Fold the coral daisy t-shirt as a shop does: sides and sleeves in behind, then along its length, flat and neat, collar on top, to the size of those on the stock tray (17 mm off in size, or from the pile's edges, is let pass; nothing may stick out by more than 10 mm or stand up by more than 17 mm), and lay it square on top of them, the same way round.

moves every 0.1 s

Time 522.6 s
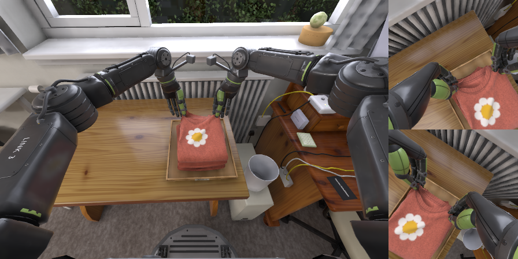C550 R520605359482576438484560578000t515542622i521557626m504556624r487556622l471560610e579539308 L487606364529574440499438422000t516457623i522443626m504445625r487442622l470440610e429555310 E500549

R500499501504500500500t500478502i500516499m500517501r501514500l501510499 L500499500504500500500t499524502i499483499m500482500l501490499
R500499501504500500500t500489501i500508500m500507501r501507500l501507499 L499499500504500501500t499511501i500492499m500492500r500494500l501493499
R500498500504500500500t500497500i500501500m500503500 L499499501504500501500t500502500i500499499m500498500
R500498501504500500500t500501500 L500499501504500500500m500501500l501497500
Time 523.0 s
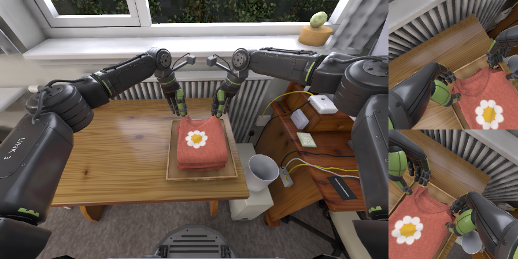C550 R520605360482580442484555582034t515522625i521571625m504571626r488571622l472572609e581539308 L487606365529578444499442418035t515478625i521429625m504428625r487429622l472428609e427555310 E500549

R500498501504500500500 L500499501504500500500
R499499501504500501500 L500499501504500500500
R499499501504500501500 L499499501503500500500
R500499502504500500500 L499499502503500500500
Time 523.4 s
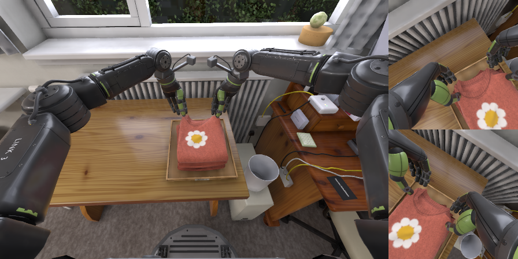C550 R520605361481583447483550585032t515523625i521570625m504571625r488571622l472573609e582538307 L487606366528581449499447415033t515477624i521430625m504429625r487429622l473427609e425555309 E500549

R500498504503500500500 L500499503504500500500
R500499506504501500500 L500498504505500501500e500497500
R500499507504500500500 L499498506505500501500e500494500
R500499507505500500500e498504502 L499498507506500500500e499497500
